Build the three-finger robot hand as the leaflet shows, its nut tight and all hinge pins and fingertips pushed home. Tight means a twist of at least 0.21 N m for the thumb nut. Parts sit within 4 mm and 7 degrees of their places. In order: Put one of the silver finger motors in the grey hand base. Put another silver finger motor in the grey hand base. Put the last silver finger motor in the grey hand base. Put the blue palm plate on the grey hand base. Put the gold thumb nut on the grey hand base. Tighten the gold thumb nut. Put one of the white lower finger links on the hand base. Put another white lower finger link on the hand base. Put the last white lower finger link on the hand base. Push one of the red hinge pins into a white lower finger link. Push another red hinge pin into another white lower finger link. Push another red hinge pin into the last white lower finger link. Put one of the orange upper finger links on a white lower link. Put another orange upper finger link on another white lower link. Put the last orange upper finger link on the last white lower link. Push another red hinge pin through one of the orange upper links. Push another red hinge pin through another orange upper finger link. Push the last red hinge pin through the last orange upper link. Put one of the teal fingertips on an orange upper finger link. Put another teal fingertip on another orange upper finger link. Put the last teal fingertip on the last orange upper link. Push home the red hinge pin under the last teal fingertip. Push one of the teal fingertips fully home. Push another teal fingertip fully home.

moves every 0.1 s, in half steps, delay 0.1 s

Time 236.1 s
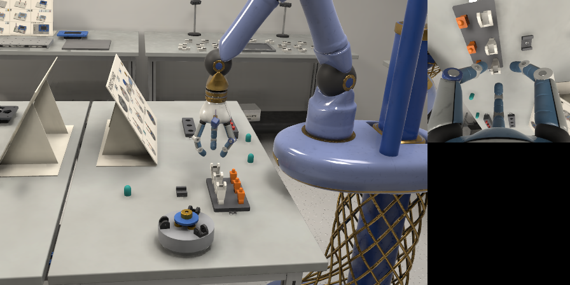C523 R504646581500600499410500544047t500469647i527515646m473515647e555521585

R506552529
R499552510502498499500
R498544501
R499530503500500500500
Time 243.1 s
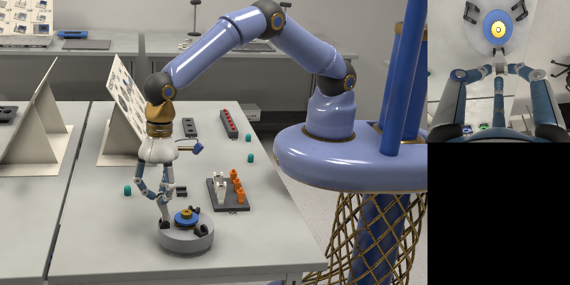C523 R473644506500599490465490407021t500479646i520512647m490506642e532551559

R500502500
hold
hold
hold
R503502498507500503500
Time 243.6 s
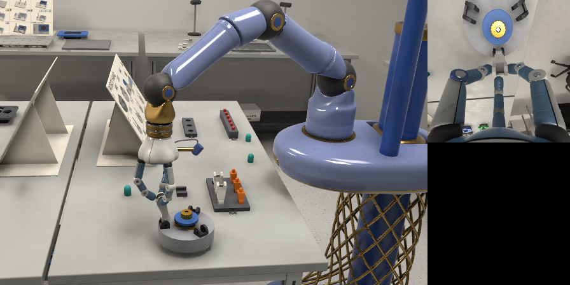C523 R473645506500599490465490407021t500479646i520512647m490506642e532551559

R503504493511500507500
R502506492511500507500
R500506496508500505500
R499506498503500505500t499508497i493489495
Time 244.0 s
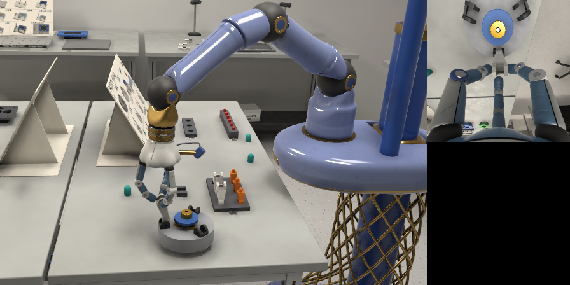C523 R473646504496600496466495406021t500479646i520512647m490506642e534552555

R500504500500500504500
R500502500499500505500
R500500500499500505500
R500502500
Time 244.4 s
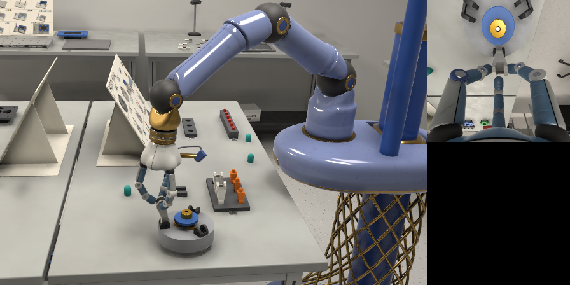C523 R473647504493600496466494406021t500479646i520511646m490506642e535551555

R499502498
hold
R500500500
hold
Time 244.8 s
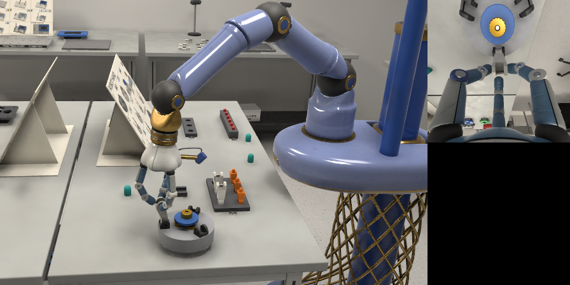C523 R473647504492600496466494406021t500479646i520511646m490506642e535551555

hold
R500502500t500506498i494493497
Rt500502499i498497499
Rt500499500i501500500m499500500
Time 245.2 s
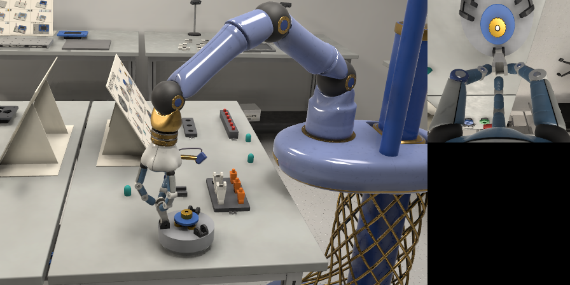C523 R473648504492600496466494406021t500479647i521512646m490506642e535551555

Rt500499500i501500500m499501500
Rt500498500i502501500m498501500
Rt500498500i502501500m497502501
Rt500494500i505503500m492505502
Rt500492500i507504500m488507503
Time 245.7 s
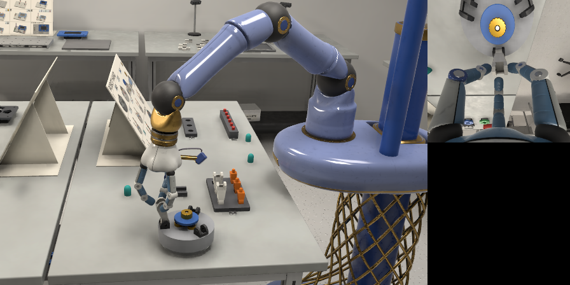C523 R473648504492600496466494406027t500476647i523513647m488507642e535551555

Ri504503500m488507503
Ri501501500m491505503
R500492500m494503502
R498474501
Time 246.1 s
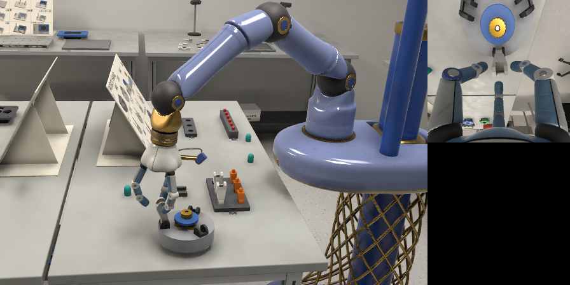C523 R473648504492600496466494406045t500469647i528516647m476514646e535551555

R500458504
R506452510500502500500
R513452522499508498500
R526458543499520498500
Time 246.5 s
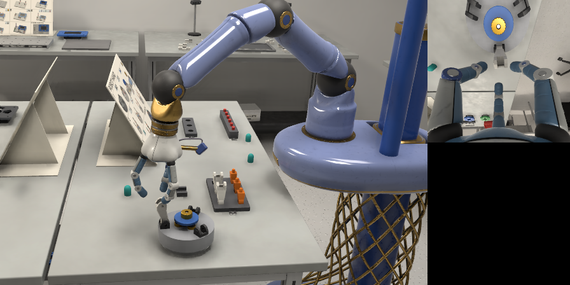C523 R473639506492600496465493407046t500468647i527516647m473515647e538545558

R536466564498536497500
R547476582499552494500
R549486594498564492500
R555494607498574492500
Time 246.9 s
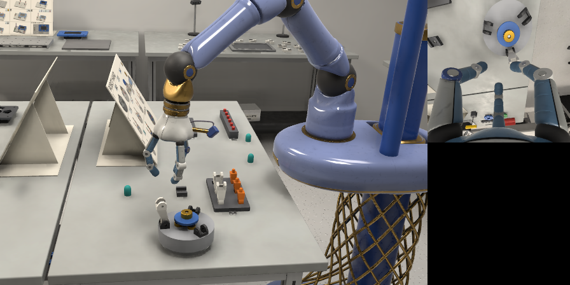C523 R481633520493600496439493421046t500468647i527516647m473515647e546533566

R559500614498578492500
R559510614499580491500
R558520612499582491500
R558528608502580492500
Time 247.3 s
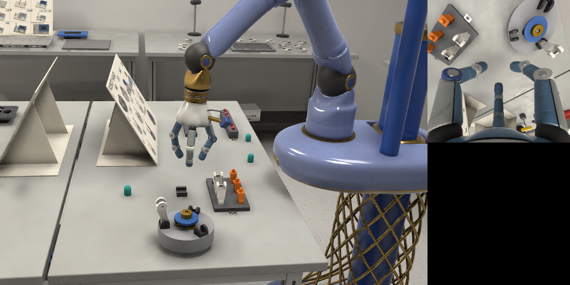C523 R492634543496600497406495466046t500468647i527516647m473515647e556523575

R557532603502578492500
R551540593501572495500e513490511
R543548579501560495500e499500503
R533554562502544496500
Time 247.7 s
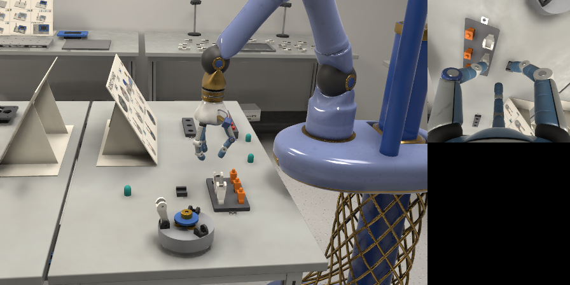C523 R502642565499600498402499519046t500468647i527516647m473515647e559521578

R524560544502528496500
R512562523502514499500
R505558509
R503544501
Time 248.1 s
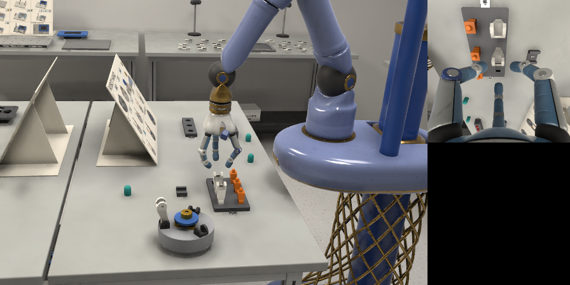C523 R506654573500600499407501537046t500468647i527516647m473515647e551525576

R502530499500500500500
R502516499
R500508500
hold
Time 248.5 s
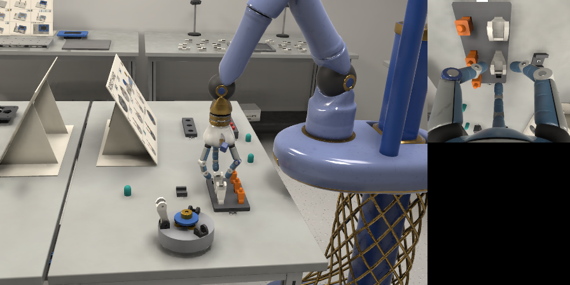C523 R507660572500600499407501537046t500468647i527516647m473515647e548528575

hold
hold
Rt500505500i496498500m504498500
Rt500510500i491495500m509495500
Rt500507500i494497500m505497500
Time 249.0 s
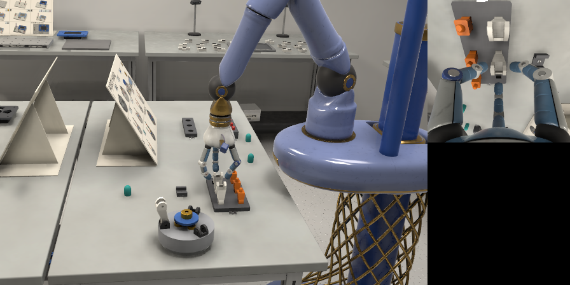C523 R507660573500600499407501537039t500473647i524514647m476514647e548528575

Rt500504499i494496498m506497498
Rt500501500i498498500m503499500
Rt500502499i498498499m502499499
Rt500506498i495496498m505497498
